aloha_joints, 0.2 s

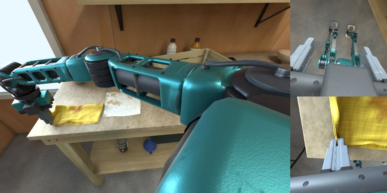R joints 82 3 -91 40 -94 83 68, 595 -64 32, 0 0 -100, -51 -86 0, 2. L joints 118 37 -96 116 -65 90 -102, 355 107 245, 0 0 -100, 0 -100 0, 94. Torso joints 238. Camera 93 -65 439, 47 -58 -67, -77 -64 0
[2.059, 0.640, -1.675, 2.024, -1.137, 1.574, -1.777, 1.00, 1.424, 0.061, -1.595, 0.705, -1.642, 1.440, 1.182, 0.02, 0.238]

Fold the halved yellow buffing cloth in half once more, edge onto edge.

[2.059, 0.641, -1.675, 2.024, -1.137, 1.574, -1.777, 1.00, 1.424, 0.058, -1.595, 0.699, -1.643, 1.438, 1.180, 0.01, 0.238]
